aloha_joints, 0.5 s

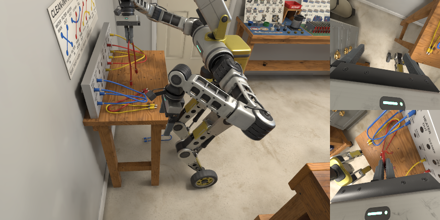R joints 95 40 -62 92 108 -103 -10, 450 -133 1095, 1 36 -93, 93 -34 -12, 7. L joints 118 91 -94 124 -83 100 -146, 337 380 1012, 20 0 -98, 0 -100 0, 110. Torso joints 355. Base. Camera 442 920 1590, -14 -71 -69, -99 15 4
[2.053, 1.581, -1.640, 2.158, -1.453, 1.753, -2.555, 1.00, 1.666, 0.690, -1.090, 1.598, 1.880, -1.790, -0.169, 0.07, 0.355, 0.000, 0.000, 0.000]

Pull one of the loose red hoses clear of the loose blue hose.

[2.051, 1.583, -1.642, 2.160, -1.455, 1.750, -2.555, 1.00, 1.641, 0.694, -1.065, 1.657, 1.856, -1.829, -0.594, 0.00, 0.356, 0.000, 0.000, 0.000]
